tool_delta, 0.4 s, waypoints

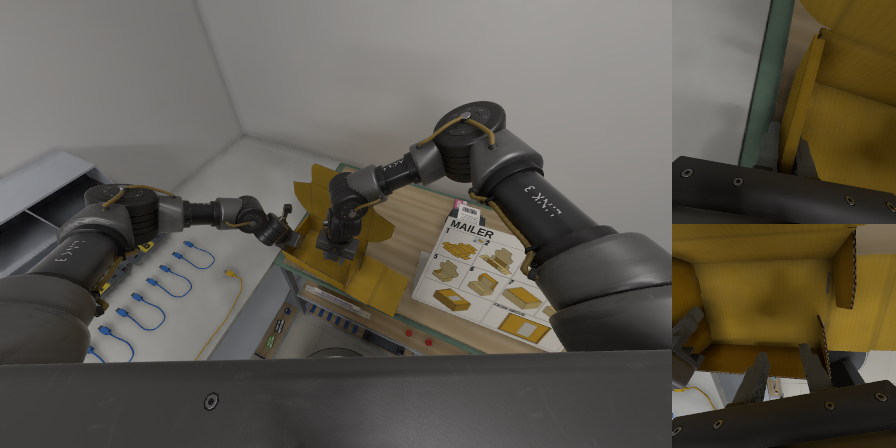R -7 633 321, -12 99 5, 94 13 -30, 39. L -144 712 438, 20 90 39, 89 0 -45, 12. Base. Head -1 54. Camera 755, 0 81 58, 100 0 0

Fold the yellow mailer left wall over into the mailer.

R497512490499500534488 L499500502500501500497 B500500500
